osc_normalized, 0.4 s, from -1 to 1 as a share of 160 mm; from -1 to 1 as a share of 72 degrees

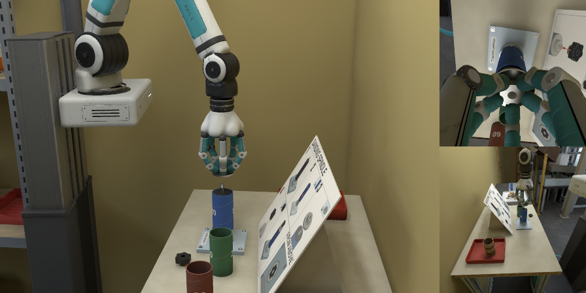R 390 -192 206, 0 1 -100, 59 -81 0, 21, tips 0 -19 145, 18 -6 145, 11 14 144, -11 15 144, -18 -6 145. Camera 392 -1379 619, -1 96 -29, 100 0 -2

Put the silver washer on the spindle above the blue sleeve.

[-0.010, -0.048, -0.083, 0.002, 0.002, 0.048, 0.92, 0.000, 0.000, 0.000, 0.000, 0.000, 0.000, 0.000, 0.000, 0.000, 0.000, 0.000, 0.000, 0.000, 0.000, 0.000]
